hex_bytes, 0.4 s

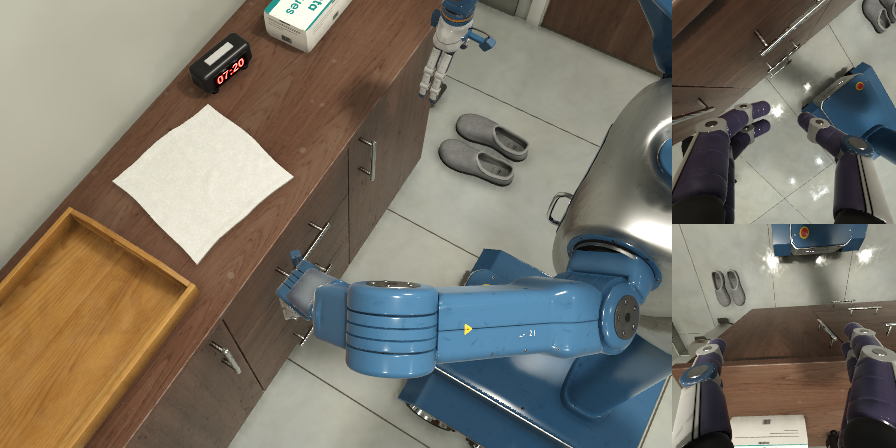R 200 1050 863, 0 100 1, -54 1 -84, 126, tips 0 -75 146, 12 74 147, -12 74 147. L -68 1166 409, -1 97 26, 96 -7 28, 30, tips 0 24 145, 12 -23 147, -12 -23 147. Camera 1955, -2 90 44, 100 2 0

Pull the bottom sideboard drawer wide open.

80080080080080080000080080080080080080080080080078C7F1ABC8DD889A28C25800800800800800800800800800
